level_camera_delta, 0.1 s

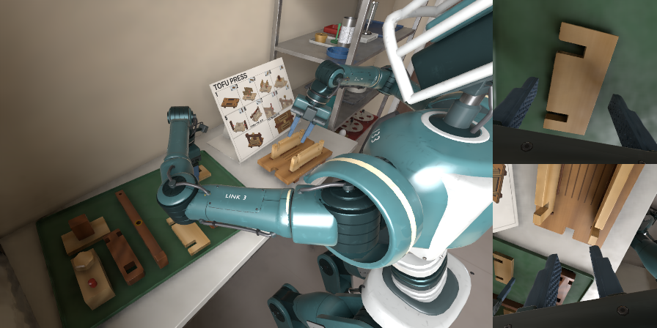R 180 463 697, -29 95 -6, 91 26 -31, 34. L -176 588 650, -1 100 0, 64 0 -77, 82. Base. Camera 1448, 2 64 76, 100 -3 0

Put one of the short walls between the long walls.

R489489497500483510500 L500504501 B500500500
